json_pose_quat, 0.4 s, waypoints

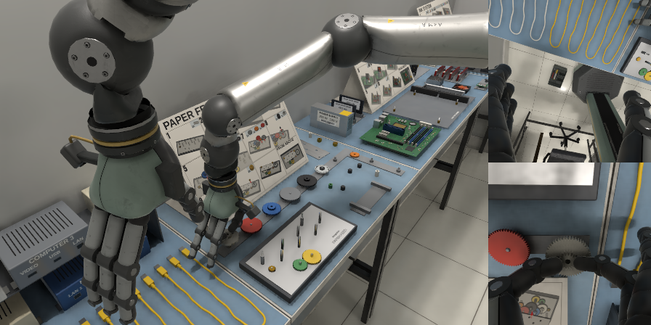R 583 56 840, 0 2 -100, 14 99 2, 11, tips 0 -17 129, 23 83 143, 0 12 131, -23 92 138. L 474 341 1120, 0 0 -100, 0 -100 0, 126, tips 0 76 145, 23 -74 147, 0 -74 147, -23 -74 147. Base. Camera 233 533 1426, 44 -71 -55, -87 -49 -5
{"right": {"position": [0.583, 0.056, 0.840], "rotation": [0.001, 0.073, 0.997, 0.009], "gripper": 0.011, "thumb": [0.000, -0.017, 0.129], "index": [0.023, 0.083, 0.143], "middle": [0.000, 0.012, 0.131], "ring": [-0.023, 0.092, 0.138]}, "left": {"position": [0.474, 0.341, 1.120], "rotation": [0.001, 1.000, 0.000, -0.001], "gripper": 0.126, "thumb": [0.000, 0.076, 0.145], "index": [0.023, -0.074, 0.147], "middle": [0.000, -0.074, 0.147], "ring": [-0.023, -0.074, 0.147]}, "base": [0.000, 0.000, 0.000]}

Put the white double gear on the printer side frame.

{"right": {"position": [0.582, 0.056, 0.847], "gripper": 0.000, "thumb": [0.000, -0.014, 0.128], "index": [0.023, 0.082, 0.143], "middle": [0.000, 0.006, 0.129]}, "left": {"position": [0.474, 0.341, 1.121]}}
